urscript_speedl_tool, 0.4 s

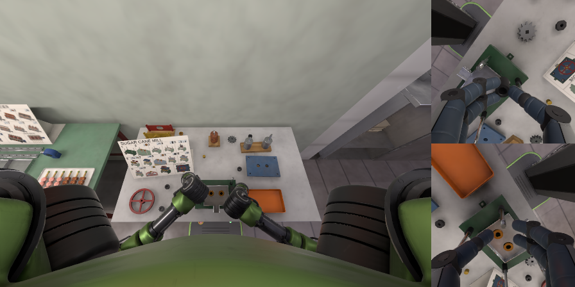R 100 779 128, -4 100 -4, -50 -5 -87, 26, tips 0 -22 145, 12 21 146, -12 21 147. L -107 758 173, 2 100 -2, -58 3 81, 9, tips 0 15 144, 12 -12 146, -12 -10 146. Base. Head 0 60. Camera 1024, 0 87 50, 100 0 0

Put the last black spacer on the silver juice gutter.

speedl(in_tool([-0.001, 0.001, 0.000, 0.00, 0.00, 0.00]), a=5) # right
rq_move(203) # right
set_thumb([0.000, 0.000, 0.000]) # right
set_index([0.000, 0.000, 0.000]) # right
set_middle([0.000, 0.000, 0.000]) # right
speedl(in_tool([0.022, -0.063, 0.027, -0.01, 0.00, 0.12]), a=5) # left
rq_move(255) # left
set_thumb([0.000, 0.000, 0.000]) # left
set_index([0.000, 0.000, 0.000]) # left
set_middle([0.000, 0.003, 0.000]) # left
set_base([0.000, 0.000, 0.000])
set_head([0.00, 0.00])
